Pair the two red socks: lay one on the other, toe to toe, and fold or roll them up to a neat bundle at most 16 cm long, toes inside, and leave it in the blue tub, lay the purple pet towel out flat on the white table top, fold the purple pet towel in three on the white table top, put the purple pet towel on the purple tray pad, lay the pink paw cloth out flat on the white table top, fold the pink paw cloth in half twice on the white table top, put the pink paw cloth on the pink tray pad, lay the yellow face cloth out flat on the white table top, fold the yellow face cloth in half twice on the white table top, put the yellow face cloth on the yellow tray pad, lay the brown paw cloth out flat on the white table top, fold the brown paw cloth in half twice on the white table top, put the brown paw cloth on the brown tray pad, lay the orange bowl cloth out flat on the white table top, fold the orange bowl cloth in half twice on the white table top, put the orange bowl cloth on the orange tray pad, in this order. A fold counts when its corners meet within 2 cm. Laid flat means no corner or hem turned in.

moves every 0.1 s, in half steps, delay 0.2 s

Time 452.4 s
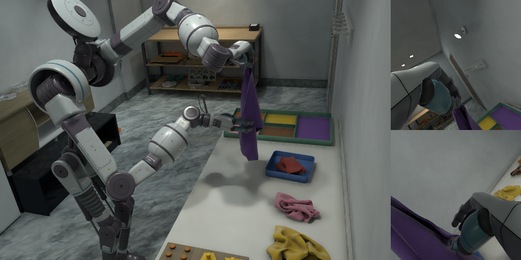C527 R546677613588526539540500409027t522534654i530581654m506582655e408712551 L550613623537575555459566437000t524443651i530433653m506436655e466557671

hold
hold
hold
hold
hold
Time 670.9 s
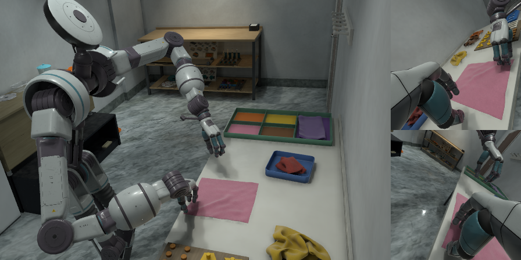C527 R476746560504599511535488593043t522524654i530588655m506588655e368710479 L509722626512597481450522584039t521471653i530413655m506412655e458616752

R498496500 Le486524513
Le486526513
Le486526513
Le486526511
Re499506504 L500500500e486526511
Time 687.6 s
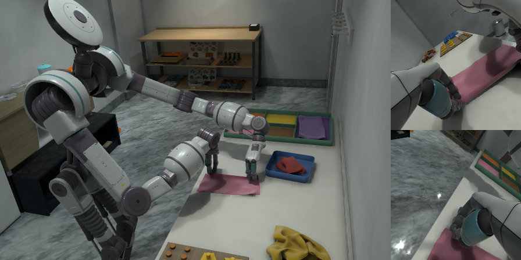C527 R502748623494598482527519594000t522558649i531566653m506566653e425716530 L551748609496599484528517595000t523447651i529429654m506434652e473682701

R503496504t499489503i499504501m500506501 L503500506t498507502i500500499m500493502
R503494506t499485504i499505502 L504500510t498510502i500498500
R501492506t500485503i499506501m500507502 L504500511t498512502i500497500m500492502
R501488506t500491502 L502498512i500496501m500497501e501492508
R501476504i500503500m500503501 L502488514i500497500m500497500
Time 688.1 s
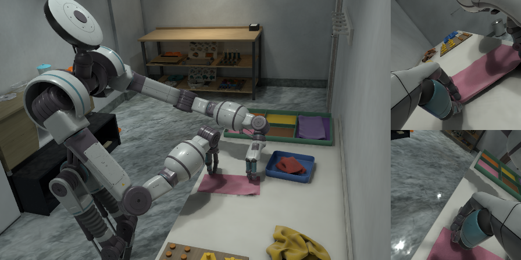C527 R502747624494598482527519594006t521545653i530571655m506572654e426715531 L552748611496599484528517595007t521455653i530428654m506428654e473682702

R500460502t500498500m500502500e517486495 L505474517i500497500
R499452494t500498500i500503500m500503500 L503464516500496502500t500502500i500497500m500497500
R495452485502502500500 L500456510502490502500
R488460468504504499500t500498500i500502500m500502500 L494456501504484499500t500503500i500497500m500496500
R478470445506506499500 L487460496506478499500m500498500
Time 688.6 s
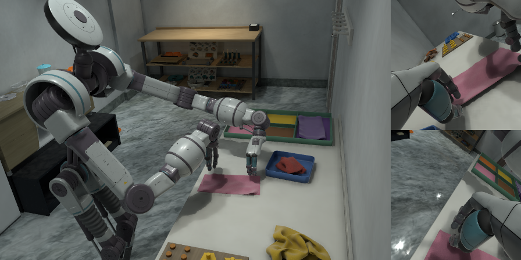C527 R502737623495598483528518594015t521540653i530576655m506576655e429713529 L553741615495599484524516596017t521461653i530423654m506424655e473679707

R472476424508506499500t500497500i500503500m500503500 L478466492508474499500t500503500i500497500m500497500
R470480412508506499500m500502500 L474470490508472499500e484482547
R474484409508508497500t500497500m500503500 L472474489506472499500t501503500i500497500m500497500
R477490413508508499500t500495500i500505500m500505500 L472482491506472499500
R480494422506508499500t500492500i500508500m500508500 L472490491506472501500t500503500i500497500m500497500
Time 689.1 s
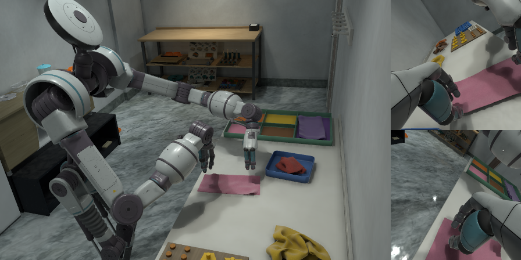C527 R495730604497599489533511594021t521537653i530579655m505579655e417714512 L548732613500600491502509600024t521464653i530420654m506420655e469675718

R486494431504510499500t500493500m500507500 L476492490504470501500
R487496437502510500500 L480494491502468502500t500503500i500497500m500497500
R487496439500510500500 L478496492500466502500t500502500
R489496439500512500500 L478496490500466500500t500503500i500497500m500497500
R490496441502512500500 L476496488500466500500t500501500i500499500
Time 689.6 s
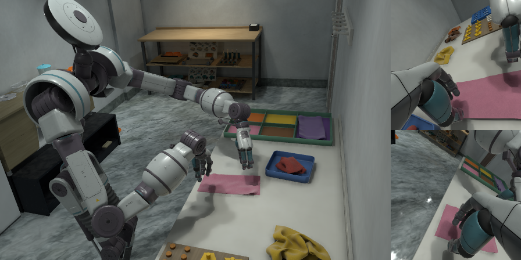C527 R491729586497600494541507591037t521529653i530587655m505587655e404714499 L541730611500600495473505596032t521468653i530416654m506416655e465673726

R490498443502512500500 L476498488500466502500t500503500i500497500m500497500
R490498445502510500500 L478496488502466502500t500502500i500499500m500499500e490502512
R490498445502510500500 L478498488502466500500t500504500i500497500m500497500
R493498446502512498500e463486462 L477498486502466500500t500501500i500499500m500499500
R491498449502512498500 L475498486502466502500t500503500i500497500m500497500
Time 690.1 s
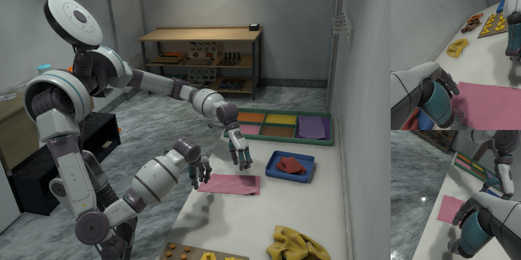C527 R489728571498600496551505586037t521529653i530587655m505587655e393712490 L535730608501600496445504583038t521471653i530413654m506413655e462675729

R491498449502510500500 L475496486502466502500t500501500m500499500
R493498450502510500500 L475498486502466502500t500504500i500497500m500497500
R494500454502512500500 L477500486502468500500t501501500i500499500
R496500456502512498500 L477500484502468500500t501504500i500497500m500497500
R497500458500510498500 L475500484502466502500t500501500i500499500m500499500
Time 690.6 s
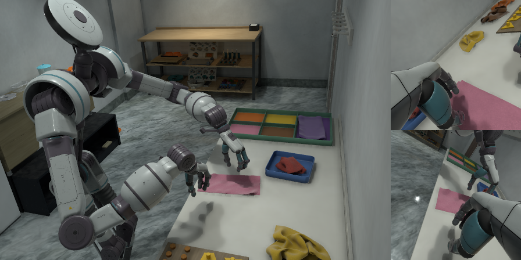C527 R487728559498600498558502581037t521529653i530587655m505587655e386709483 L530729605500600498424502565045t521474653i530409655m506409655e460679727

R499498460500510500500 L477500486504466501500t500504500i500497500m500497500
R500498465502510500500 L479500485504470501500t500506500i500494500m500494500e505522471
R499500472502510500500 L481500487502474502500
R499500480 L486500490502480500500
R500500488500504498500 L491500494502488500500
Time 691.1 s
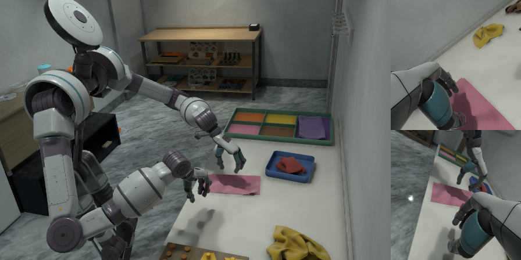C527 R486727549499600500567501574037t521529653i530587655m505587655e377707478 L523729600500600499407500538057t521480653i530403655m506403655e459688720

hold
hold
hold
L500502500i500501500m500501500
L500510500500498500500
L500518502500496500500t500498500i500502500m500502500
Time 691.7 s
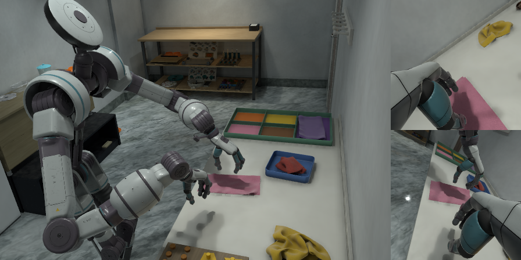C527 R486727547500600500568500573037t521529653i530587655m505587655e376707477 L522729600500600500406500533059t521482653i530402655m506402655e459689718

L500528502500494500500t500496500m500501500
L503536504500494500500t500491499i500504499m500502499
L503542506500492500500t500498500i500503500m500503500
L503542506500490500500t500495500i500504500m500503500e491512495
L503544504500490500500t501487498i500509499m500506499
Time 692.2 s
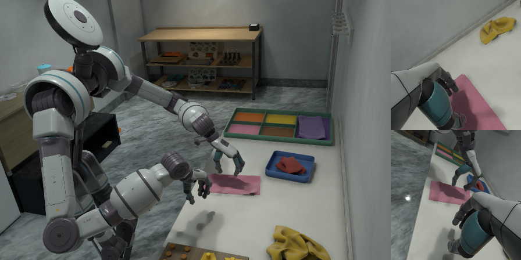C527 R486727547500600500568500573037t521529653i530587655m505587655e376707477 L523735600500600500404500529051t521476653i530405654m506404654e457693717

L502544502500492500500t500499500i500501500m500502500
L500542502500494500500t500500501i500501500m500502500
L500536500t499507502i500497501
L500530500
L500522500t500502500
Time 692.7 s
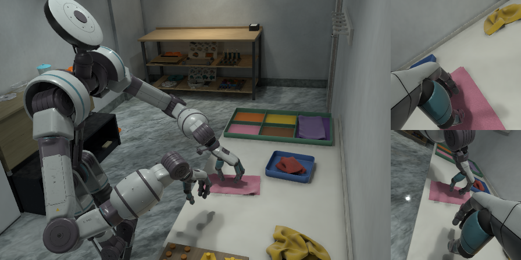C527 R486727547500600500568500573037t521529653i530587655m505587655e376707477 L523746601499600500402499522043t521473653i530410654m506408654e454697715

L500512500
hold
hold
hold
Lt500498500i500502500m500501500
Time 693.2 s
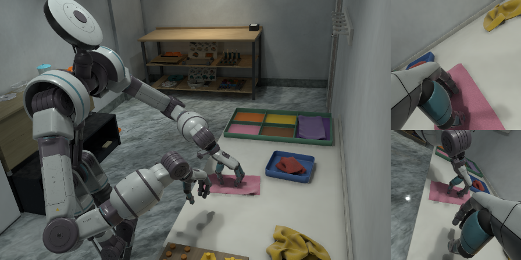C527 R486727547500600500568500573037t521529653i530587655m505587655e376707477 L523750601500600500402500522046t521475653i530409655m506409654e453697715

Lt501496499
Lt501489498i500506499m500503499
Lt502484497i500509498m500504499
L500504500
L500504500502498500500t501490498i500507499m500504500
Li500505500m500504500
L500502500500500500500t499500501i500501501
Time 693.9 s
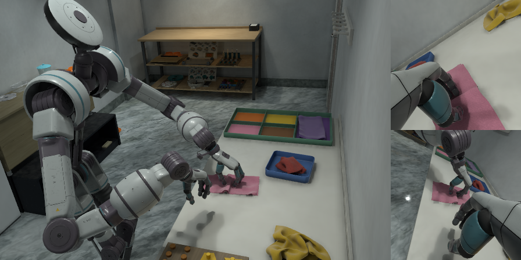C527 R486727547500600500568500573037t521529653i530587655m505587655e376707477 L523750601500600500402500522025t523460651i530418653m506413653e453698714

Lt499503502
Lt499504502i500498501m500500501
Lt499506502i500497501m500499501
Lt499507502i500497501m500500501
Lt499507502i500497501
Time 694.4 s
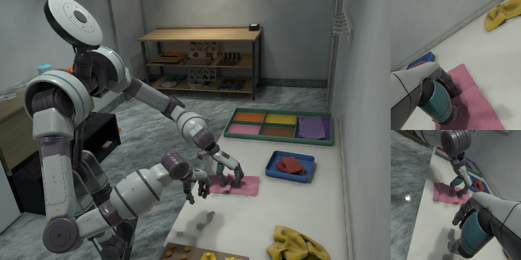C527 R486727547500600500568500573037t521529653i530587655m505587655e376707477 L523750601500600500402500521022t522460652i530420654m506416654e453698714

Lt500504501i500500501m500502501
Lt500499500i500501500m500499500
Lt500494499i500504499m500501500
Lt500493499i500504499
Lt501489497i500507498m500503499
Lt501486496i500509498m500505499
Lt502481493i499513496m500508498
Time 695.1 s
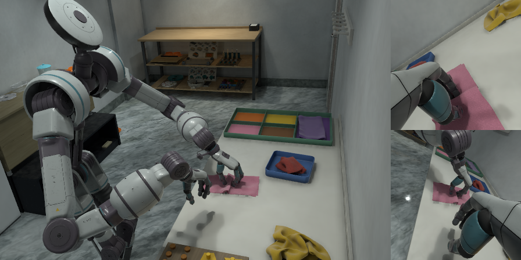C527 R486727547500600500568500573037t521529653i530587655m505587655e376707477 L523750601500600500402500521019t522459652i530421654m506417654e453698714

Lt502484494
Lt502484494i499513495m500506498
Li500512496
Lt503484494i500514495m500506498
Li500515495
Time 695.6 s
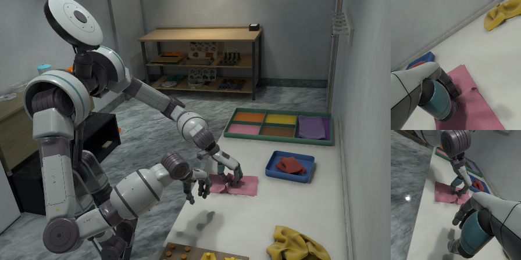C527 R486727547500600500568500573037t521529653i530587655m505587655e376707477 L523750601500600500402500521000t522446649i530427653m506425652e453698714

Lt503483493i500516494m501506498
Li500517494m501506499
Lt503482493
Lm500507498
Lt502481492i499518493
Lt502481492m500507497
hold
hold
Lt502480491i499519493m500507497
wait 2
Lm500507497
hold
Li498519492
hold
L500498500
L500490502
L500478502
L500466500
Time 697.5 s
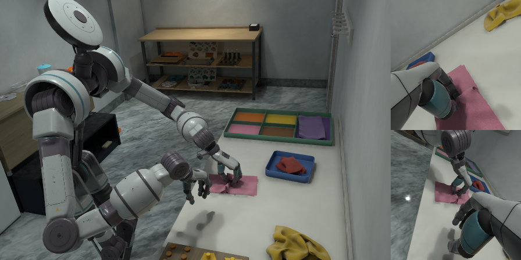C527 R486727547500600500568500573037t521529653i530587655m505587655e376707477 L523750601500600500402500521000t522446650i529427654m506428653e453698715

L502458498e516482501
L504452497
L508450499
L512452498
L516452497
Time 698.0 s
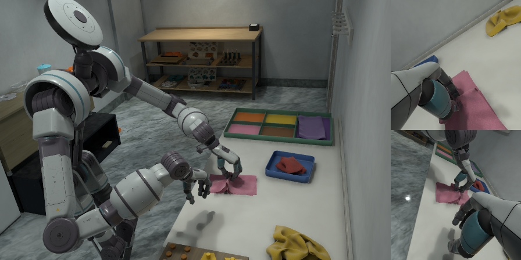C527 R486727547500600500568500573037t521529653i530587655m505587655e376707477 L524739601500600500402500521000t522446650i529427654m506428653e457694715

L516454497
L517452495
L519454495e523478492
L519456495500502500500
L524456496500504500500
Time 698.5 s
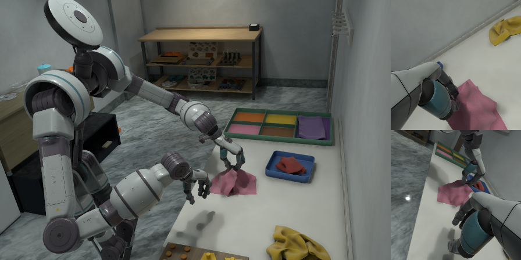C527 R486727547500600500568500573037t521529653i530587655m505587655e376707477 L528727600500600500402500521000t522446650i529427654m506428653e462690713

R500502500 L524460496500506502500
L526460497500506500500
L522466496500504500500
L518474497500502500500
L512486498500502500500
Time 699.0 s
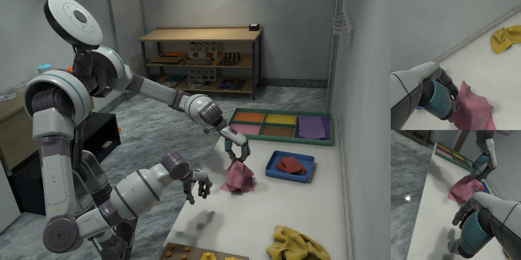C527 R486727547500600500568500573037t521529653i530587655m505587655e376707477 L534716599500600500403500525000t522446650i529427654m506428653e467685711

L506494499
hold
hold
hold
hold
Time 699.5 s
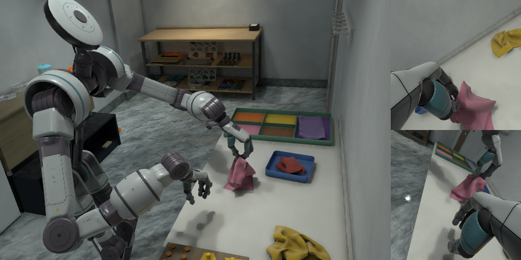C527 R486727547500600500568500573037t521529653i530587655m505587655e376707477 L536713599500600500403500526000t522446650i529427654m506428653e468684711

hold
hold
hold
hold
hold
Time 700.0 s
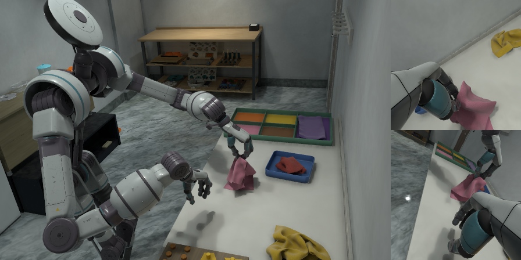C527 R486727547500600500568500573037t521529653i530587655m505587655e376707477 L536713599500600500403500526000t522446650i529427654m506428653e468684711

hold
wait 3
L500506498
L497514496
L495522495500498500500
L495526493500496500500
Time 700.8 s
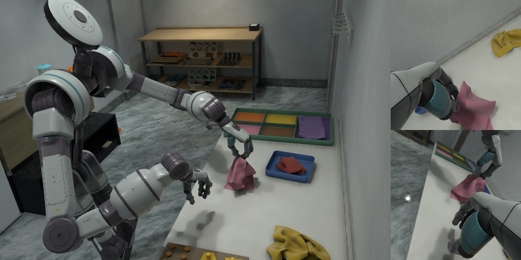C527 R486727547500600500568500573037t521529653i530587655m505587655e376707477 L536714598500600500403500526000t522446650i529427654m506428653e467684710

L494532491500496500500e497512492
L492534489500496500500
L492532489
L492532489500498500500
L492532491
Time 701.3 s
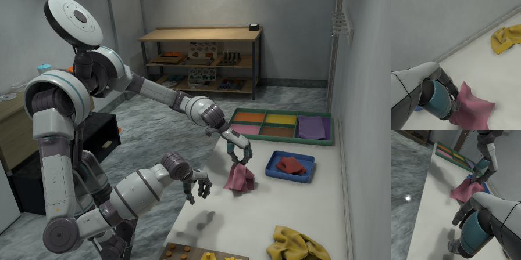C527 R486727547500600500568500573037t521529653i530587655m505587655e376707477 L534722596500600500403500523000t522446650i529427654m506428653e466688708

L490534492500498500500
L488534490500496500500
L488532490
L488532490500498498500
L490532492500498498500e493510495
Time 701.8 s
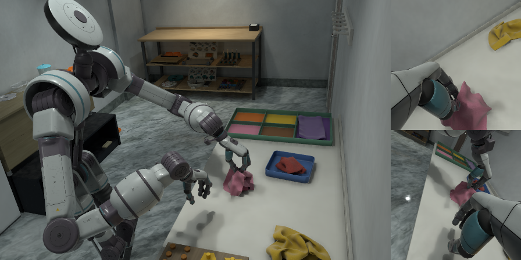C527 R486727547500600500568500573037t521529653i530587655m505587655e376707477 L532730594499600500402499521000t522446650i529427654m506428653e463693706

L488534490500498500500
L490530490
L488534490
L490534492
L490532492
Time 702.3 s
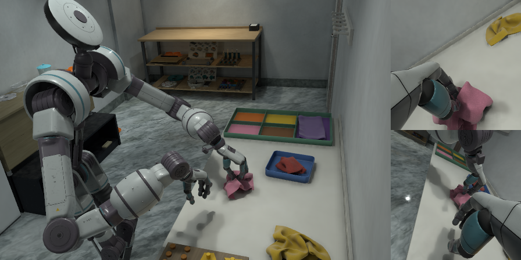C527 R486727547500600500568500573037t521529653i530587655m505587655e376707477 L529739591500600500402500520000t521446650i529427654m506428653e461696704

L490528492
L491522494
L493518497
L498510498
hold
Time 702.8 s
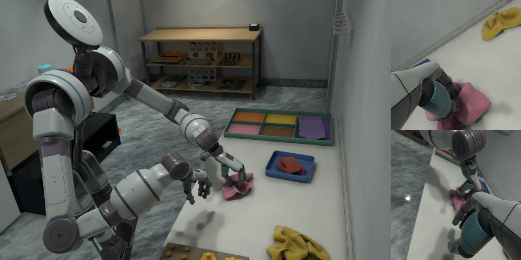C527 R486727547500600500568500573037t521529653i530587655m505587655e376707477 L527746589500600500402500520000t521446650i529427654m506428653e459699703

hold
hold
L500488502
L503476504e511486504
L507460505
L507452505
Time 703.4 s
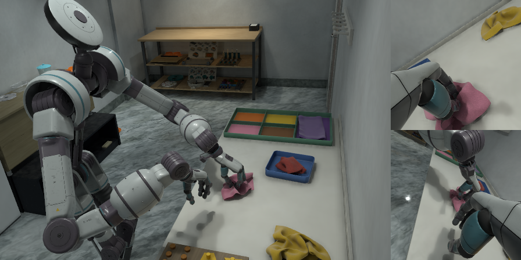C527 R486727547500600500568500573037t521529653i530587655m505587655e376707477 L527745589500600500402500520000t521446650i529427654m506428653e459699703

L509444505
L509440506
L512438508
L514438508500502498500e520472509
L514438508499502496500
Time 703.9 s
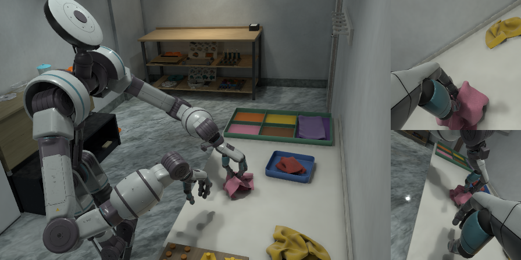C527 R486727547500600500568500573037t521529653i530587655m505587655e376707477 L529730591500600500402500520000t521446650i529427654m506428653e463693704

L514438508499504496500
L514440510499504496500
L514440510499504494500
L516438509499502494500e516472509
L518438509499502496500
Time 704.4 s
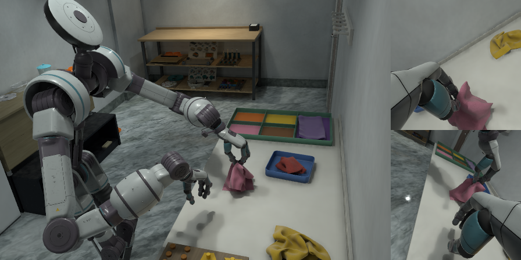C527 R486727547500600500568500573037t521529653i530587655m505587655e376707477 L533714593505600499403505523000t522446650i529427654m506428653e467687707

L517440507499504496500
L516442507499504494500
L518442509499504494500
L518440511497504494500e516470509
L518444511
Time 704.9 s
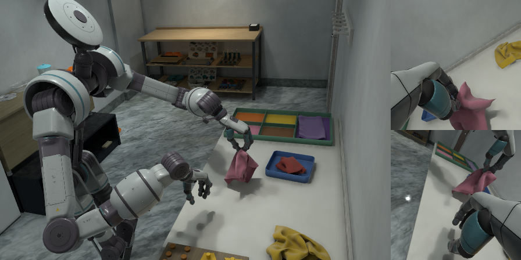C527 R486727547500600500568500573037t521529653i530587655m505587655e376707477 L538698595510600498404510525000t522446650i529427654m506428653e471680708

L516450509499502496500
L515458505499502496500
L511468504499502496500
L507482503
hold
